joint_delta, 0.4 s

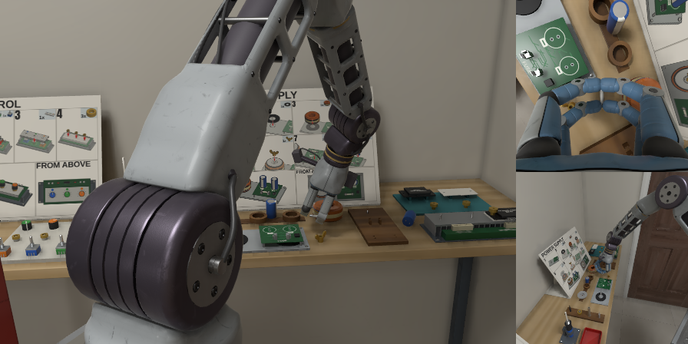R joints -2 43 98 37 38 -40, 901 115 38, 9 37 -92, 97 19 17, 0, tips 19 -6 129, 18 4 129, -18 8 131, -18 -8 131. Torso joints 380. Base. Camera -15 -300 476, 81 49 -32, 51 -86 -2

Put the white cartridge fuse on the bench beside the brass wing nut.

R510483553602409650500t500507496i500488492m500484490r500515490 B500500500
